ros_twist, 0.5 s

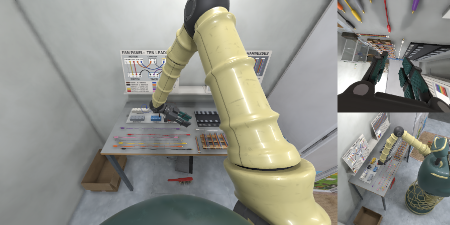R 602 -310 113, -38 -79 -48, 86 -50 14, 39. Base. Head -18 40. Camera 131 -27 638, 73 -24 -64, -31 -95 0

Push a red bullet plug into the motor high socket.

twist: {linear: {x: -0.048, y: 0.006, z: -0.082}, angular: {x: -0.16, y: 0.36, z: 0.27}}
gripper: {position: 0.039}
cmd_vel: {linear: {x: 0.000, y: 0.000}, angular: {z: 0.000}}
head: {pan: 0.00, tilt: 0.00}
